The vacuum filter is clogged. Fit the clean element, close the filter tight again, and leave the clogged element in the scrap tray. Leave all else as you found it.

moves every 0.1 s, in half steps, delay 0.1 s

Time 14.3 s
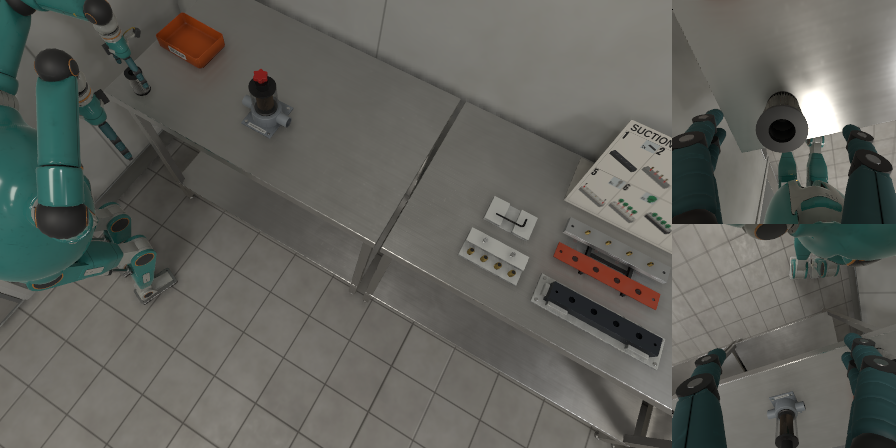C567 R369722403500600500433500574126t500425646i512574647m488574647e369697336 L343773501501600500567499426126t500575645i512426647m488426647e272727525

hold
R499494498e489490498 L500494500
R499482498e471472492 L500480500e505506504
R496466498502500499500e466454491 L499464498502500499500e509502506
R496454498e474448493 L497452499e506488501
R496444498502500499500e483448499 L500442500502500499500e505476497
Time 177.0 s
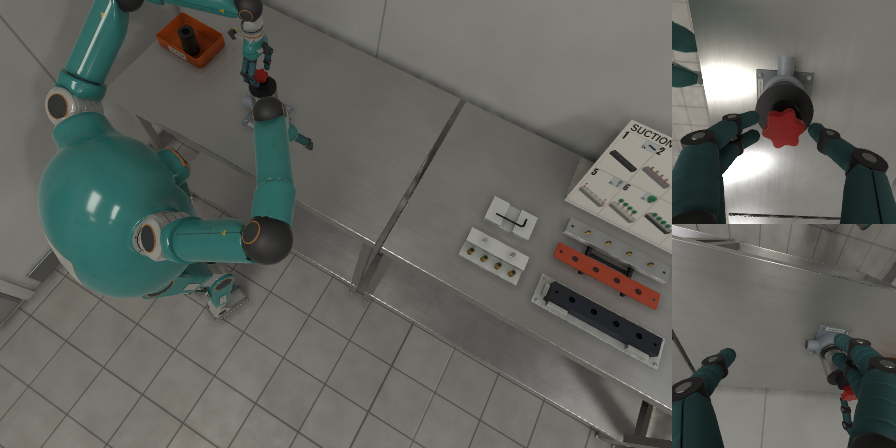C567 R479737412509594533404500527108t500437645i512562646m488562646e477676318 L454743476500600500531500595054t500536646i512465647m488465646e380678477

L500500500501392502500
L502500499500394500500
L500502500500420500500
L500500500500462500500
L500500500
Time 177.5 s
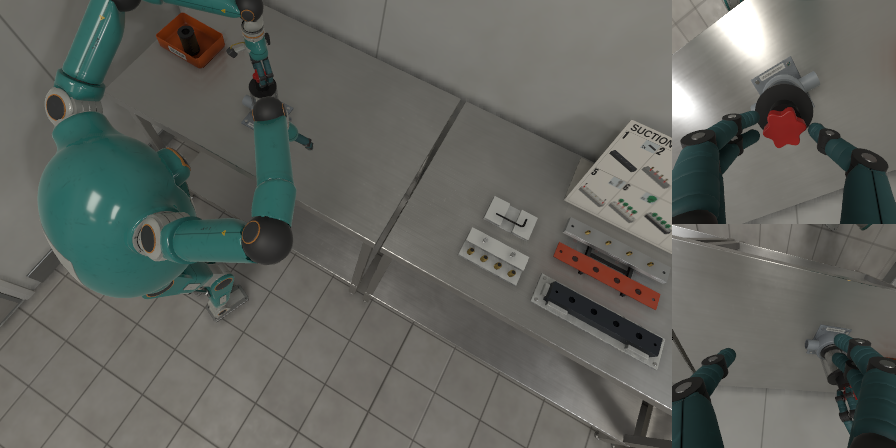C567 R479737412509594533404500527108t500437645i512562646m488562646e477676318 L454743477500600500447500585054t500536646i512465647m488465646e380674473

hold
hold
L500500500500500500500t500491500i500509500m500508500
Lt500496499i500503499m500502500
Lt500485496i500512497m500512498
Lt500499500i500505500m500505500
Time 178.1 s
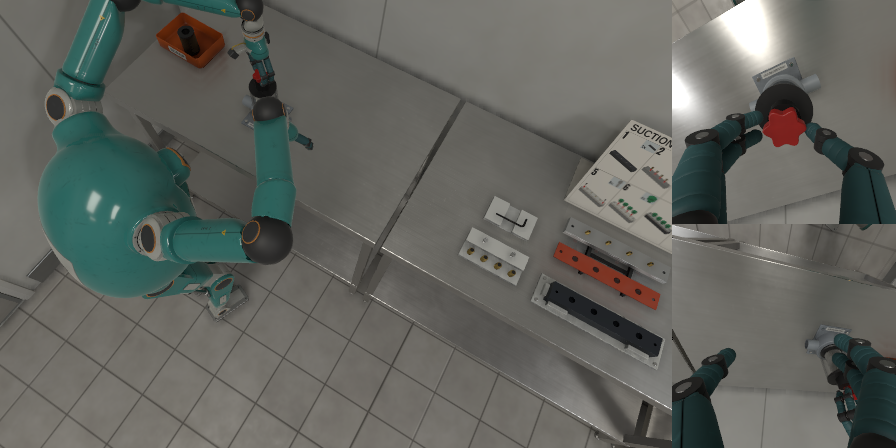C567 R479737412509594533404500527108t500437645i512562646m488562646e477676318 L454743477500600500446500584044t500531646i512470646m488469646e381674473

hold
Lt500494499i500503500m500503500
Lt500478493i500513496m500513496
Lt500466486i500522492m500523492
L499500498500524500500t500465484i500525491m500525491
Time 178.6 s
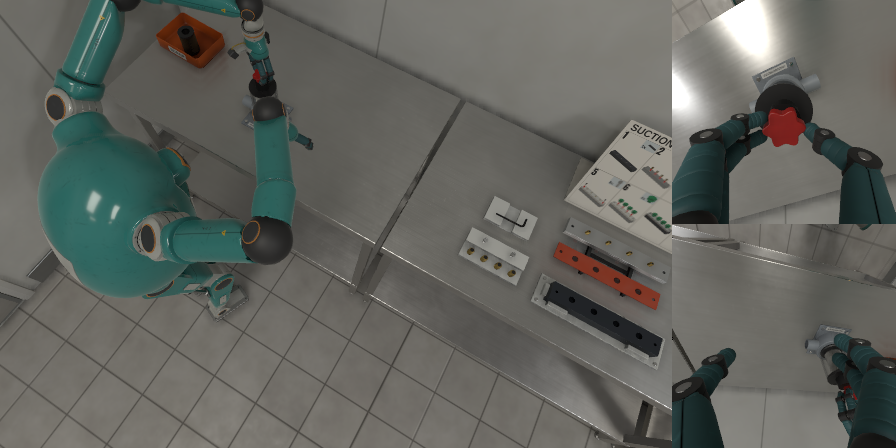C567 R479737412509594533404500527108t500437645i512562646m488562646e477676318 L454743477500600500446500584036t500528645i512474646m488475646e381674473

L499500498500566500500t500464483i500527490m500526491e498506508
L499500498500596500500
L499498498500606500500
L499498498500610500500
L497498499500612500500
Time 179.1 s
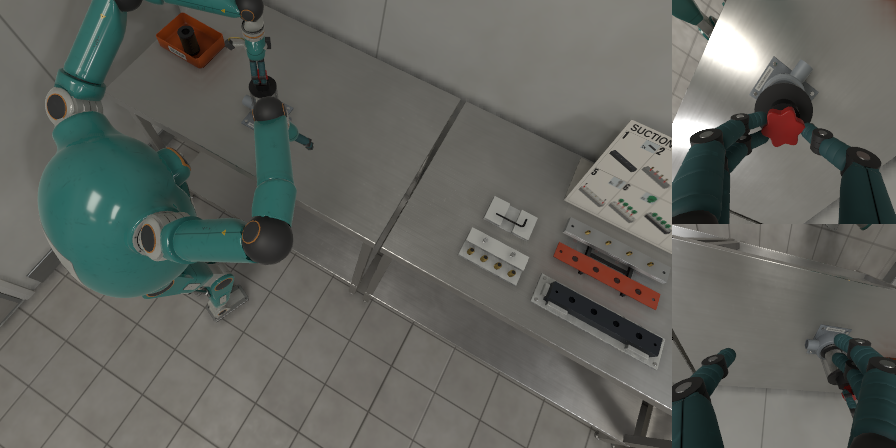C567 R479737412509594533404500527108t500437645i512562646m488562646e477676318 L455744477500600500515500599035t500527645i512474646m488476646e380678477

L497498499500612500500
L497498499498612501500e497516514
L497498502498610501500
L497498502499610498500
L497498502499610498500
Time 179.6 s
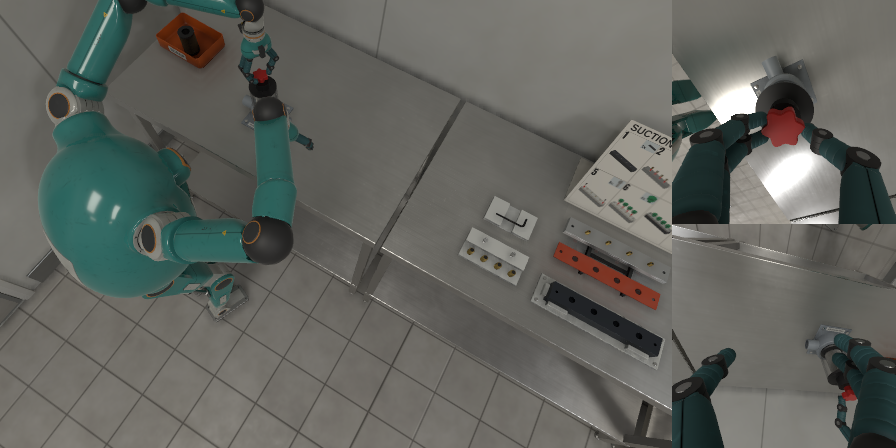C567 R479737411509594533404500527108t500437645i512562646m488562646e477676317 L455744476500600500593500536035t500527645i512474646m488476646e380683481

L498498504500610500500e499514510
L498498504500610500500
L499498506499612498500
L499498506499612498500
L500498504499610498500e496514509
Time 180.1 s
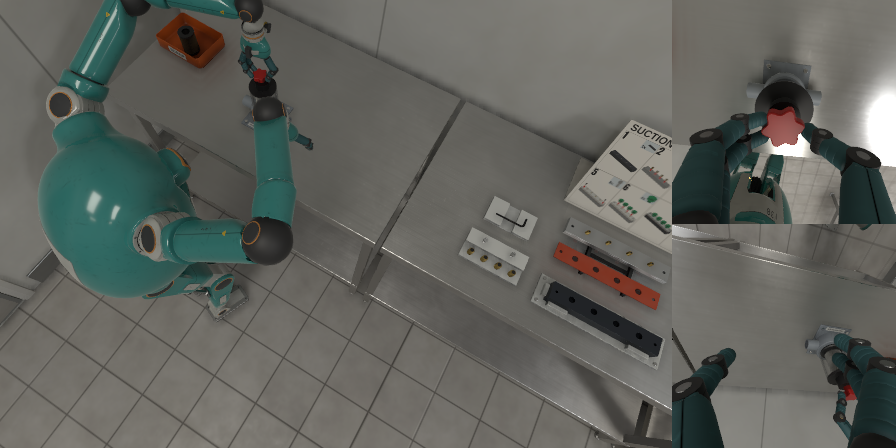C567 R479737411509594533404500527108t500437645i512562646m488562646e477676318 L454744476500600500578500437035t500527645i512474646m488476646e380688485

L500498504499610498500
L502498506499610498500
L503498505499610498500
L502498503499610498500e502512506
L502498503499612498500
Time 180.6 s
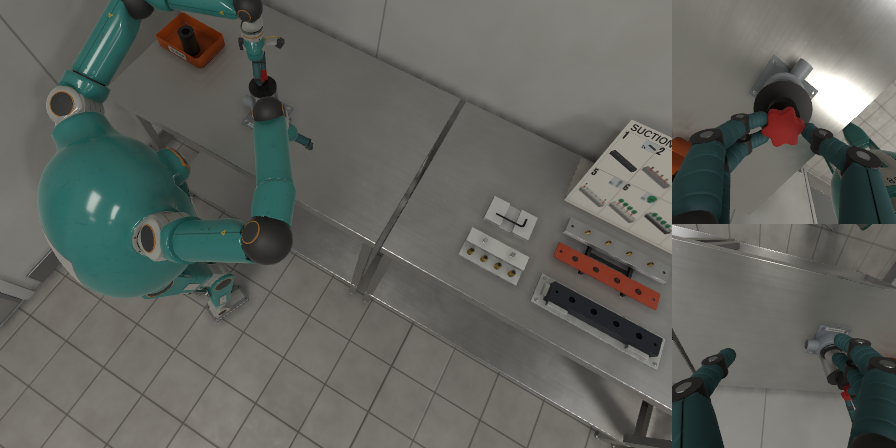C567 R478737412509594533404500527108t500437645i512562646m488562646e477676318 L454744476500600500485500401035t500527645i512475646m488476646e380692487

L504498502499612498500
L504498502499610498500
L503498501498606501500e504512502
L503498501498580501500i500528489m500525491
L503498498500538500500
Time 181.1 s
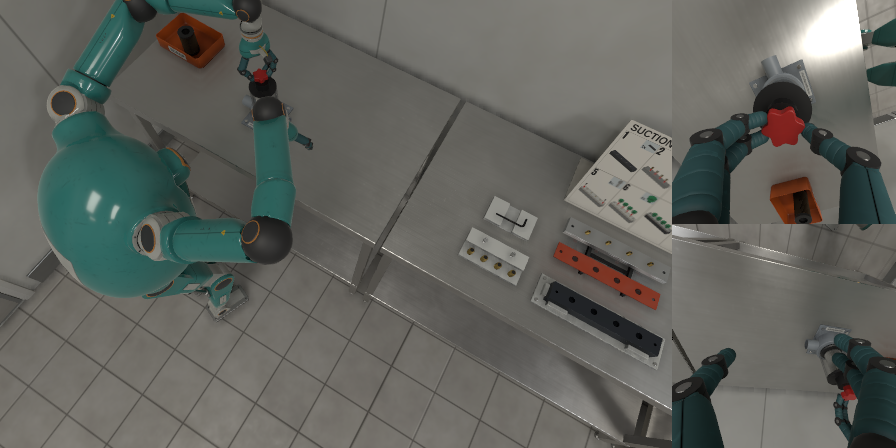C567 R478737412509594533404500527108t500437645i512562646m488562646e477676318 L454744477500600500409500460035t500527645i512475646m488476646e381696488

L503498498500510500500
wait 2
Lt500481494i500515496m500513497
Lt500499500i500501500m500501500
Lt500501500i500499500m500499500
Lt500502500i500497500m500497500
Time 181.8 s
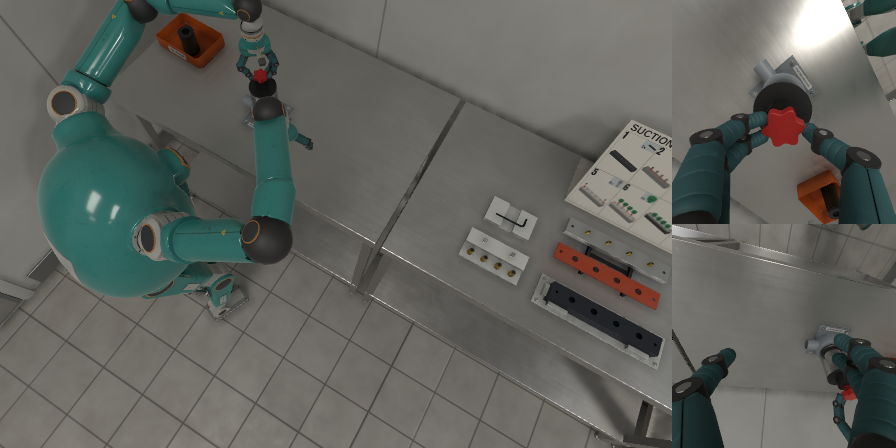C567 R478737412509594533404500527108t500437645i512562646m488562646e477676318 L454744477500600500405500469038t500529645i512474646m488475646e381696488

Lt500502500i500496500m500496500
Lt500506500i500493500m500491500
Lt500507500i500494500m500491500
Lt500505500m500494500
Lt500501500m500498500
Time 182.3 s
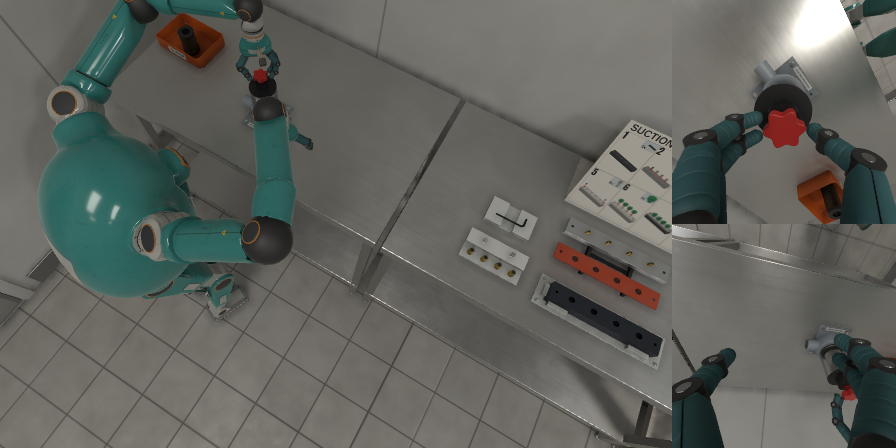C567 R479737412509594533404500527108t500437645i512562646m488562646e477676318 L454744476500600500405500469053t500536645i512467646m488466646e381696488

Li500498500
L498500501500476500500
L498500501500436500500
L500500500500406500500e497484495
L502500499500394500500
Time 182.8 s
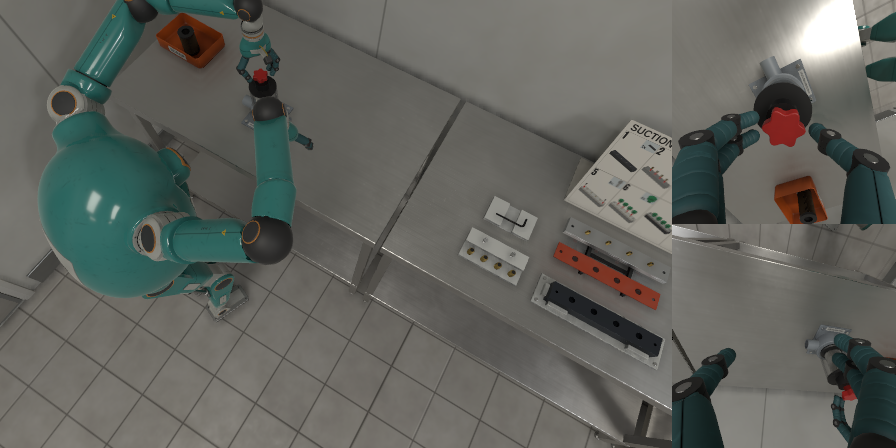C567 R479737412509594533404500527108t500437645i512562646m488562646e477676318 L454744476500600500426500432054t500536645i512465646m488465646e381695488

L500498500500390500500
L500498500502390499500
L500500500503390501500
L500500500501390502500e498482489
L500502500500390500500
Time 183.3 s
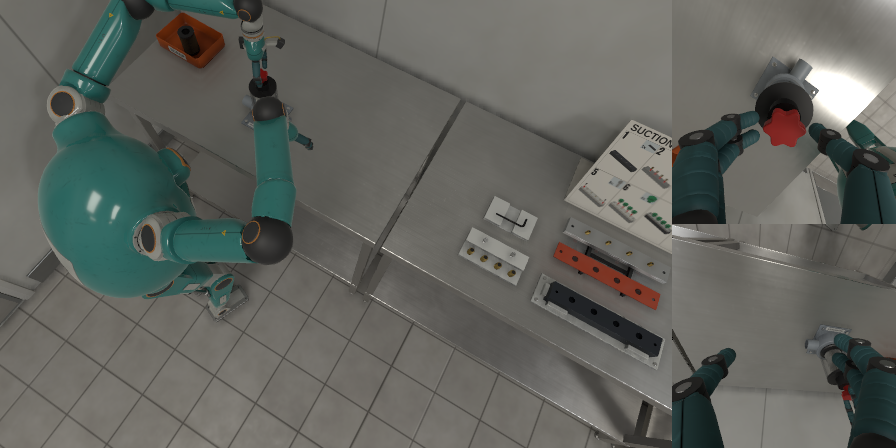C567 R478737412509594533404500527108t500437645i512562646m488562646e477676318 L454744476500600500521500402054t500536645i512465646m488465646e380691486

L500500500500390500500
L500502500500390500500
L503498501502390499500e498480489
L500500500500390500500
L499500498500390500500
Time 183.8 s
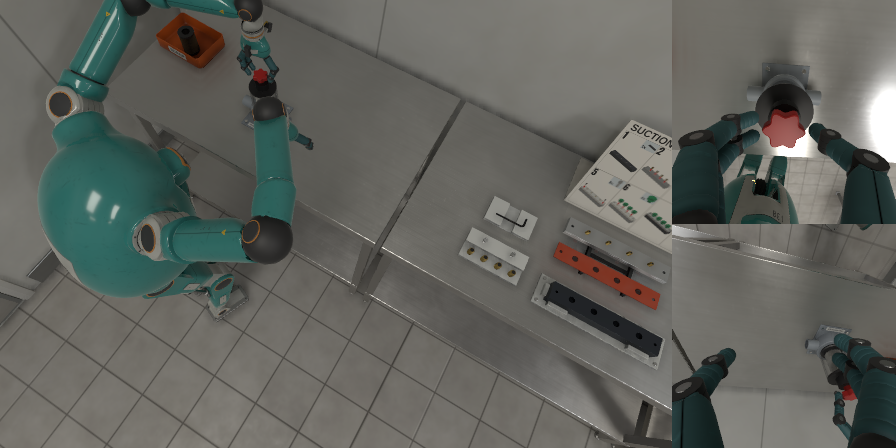C567 R479737412509594533404500527108t500437645i512562646m488562646e477676318 L454744476500600500595500470054t500536645i512465646m488465646e380686484

L500498500501390502500e500480486
L500500500501390502500
L500500500501390502500
L500498500500392500500e499478484
L500500500502390499500
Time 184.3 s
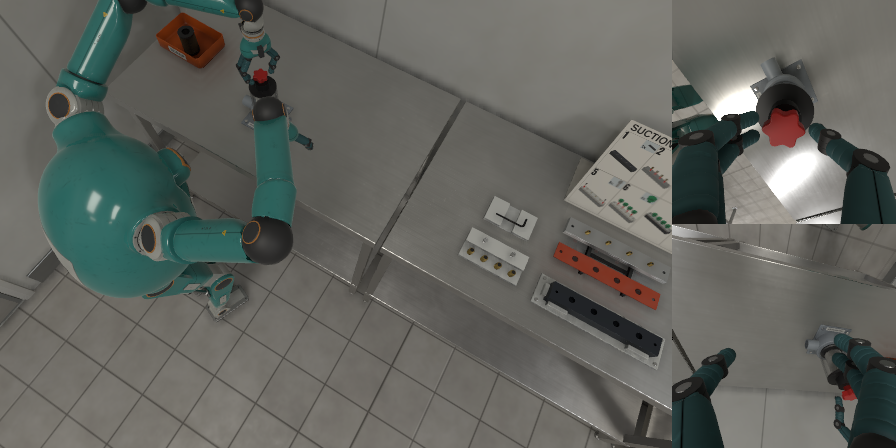C567 R479737412509594533404500527108t500437645i512562646m488562646e477676317 L454744476500600500574500567054t500536645i512465646m488465646e380681480

L500500500503390501500
L500502500501390502500
L503500501500390500500
L500500500500392500500e501480476
L500500500500394500500
